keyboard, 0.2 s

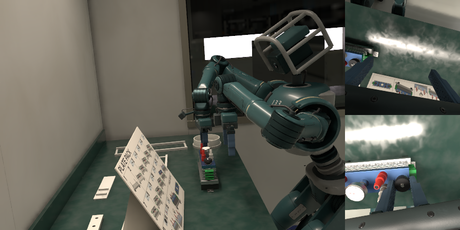R 96 465 1488, 0 100 0, -14 0 99, 29. L 158 382 1191, 0 100 0, -1 0 -100, 110. Base. Camera 1365, -2 21 98, 100 8 0

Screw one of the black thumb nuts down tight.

R> f1 e24 x29
